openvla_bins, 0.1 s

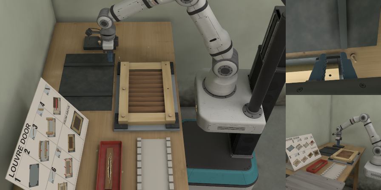R -156 -183 1619, 1 66 75, 0 -75 66, 26. Base. Camera 1175, 0 -66 -75

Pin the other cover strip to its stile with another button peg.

122 116 138 128 128 128 61 128 128 128
